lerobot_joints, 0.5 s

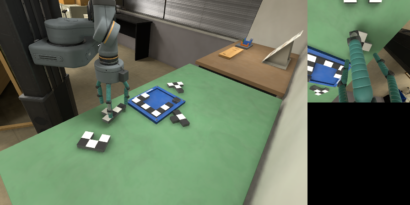R joints -30 100 34 135 -1 12 -21, 289 -176 49, 1 0 -100, -82 -58 -1, 104. Torso joints 832. Base. Camera 441 -696 478, 3 80 -60, 99 4 9
{"j1.pos": -29.9, "j2.pos": 100.3, "j3.pos": 34.5, "j4.pos": 134.8, "j5.pos": -1.0, "j6.pos": 12.2, "j7.pos": -20.8, "grip.pos": 81, "t1.pos": 832.5, "forward.pos": 0.0, "left.pos": 0.0, "turn_left.pos": 0.0}

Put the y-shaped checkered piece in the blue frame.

{"j1.pos": -30.1, "j2.pos": 100.1, "j3.pos": 36.4, "j4.pos": 134.3, "j5.pos": -2.0, "j6.pos": 10.6, "j7.pos": -18.6, "grip.pos": 81, "t1.pos": 832.4, "forward.pos": -0.1, "left.pos": -0.1, "turn_left.pos": 0.0}
